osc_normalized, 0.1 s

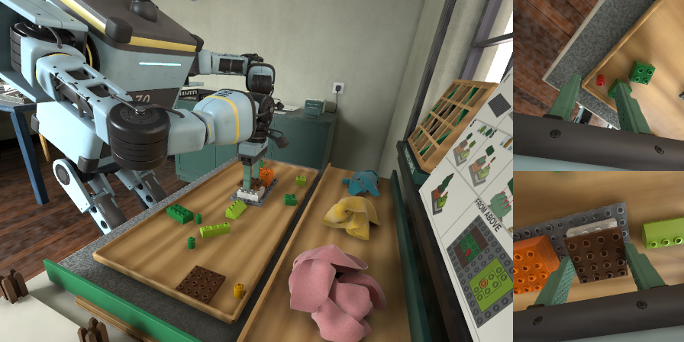R 479 -18 61, 0 0 -100, 5 -100 0, 63. L 373 287 94, 0 0 -100, 44 -90 0, 44. Base. Camera 721 -639 373, -32 86 -39, 93 37 7

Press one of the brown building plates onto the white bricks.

[-0.002, 0.000, -0.015, 0.000, 0.000, 0.000, 0.03, 0.000, 0.000, 0.000, 0.000, 0.000, 0.000, 0.21, 0.000, 0.000, 0.000]
